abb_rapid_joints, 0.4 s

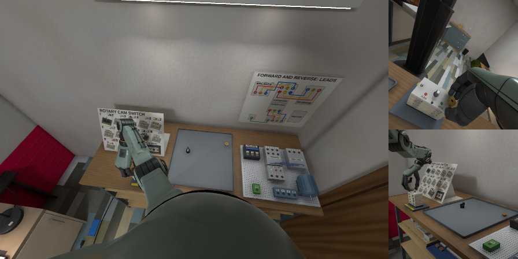R joints -45 40 44 27 -110 -131, 397 428 111, 0 0 -100, -100 0 0, 30, tips 19 32 148, 31 81 150, 8 81 150, -13 49 80. Torso joints 843. Base. Camera 103 16 952, 60 13 -79, 21 -98 0
MoveAbsJ [-45.4,40.3,44.4,27.3,-110.5,-130.8], vmax, fine, tool0;
g_MoveTo 29.9;
Set_thumb [19.4,31.8,148.1];
Set_index [30.8,80.8,149.8];
Set_middle [8.3,80.7,149.8];
Set_ring [-13.5,48.6,79.5];
Set_torso [843.0];
Set_base [0.0,0.0,0.0];

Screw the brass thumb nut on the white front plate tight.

MoveAbsJ [-45.5,40.4,44.3,27.3,-110.5,-130.7], vmax, fine, tool0;
g_MoveTo 24.3;
Set_thumb [19.4,35.3,149.1];
Set_index [30.8,75.8,149.8];
Set_middle [8.3,75.7,149.8];
Set_ring [-13.4,48.6,79.6];
